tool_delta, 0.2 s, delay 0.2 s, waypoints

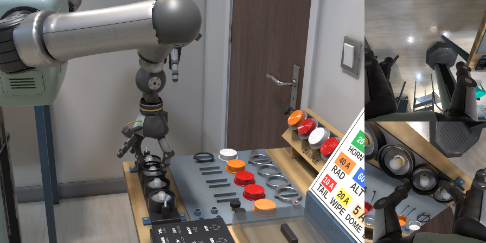R -76 584 1170, 0 100 0, -79 0 61, 55, tips 0 -38 145, 23 97 134, 0 34 146, -23 93 137. L -28 452 1605, 0 100 0, 11 0 -99, 126, tips 0 76 145, 23 -100 131, 0 -74 147, -23 -100 131. Base. Camera 646, 0 37 93, 100 -1 0

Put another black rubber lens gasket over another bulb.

R500500500500501501507t500496500i500500500m500505500r500500500 L500500500500500500500t500500500i500497497r500497497 B499501500
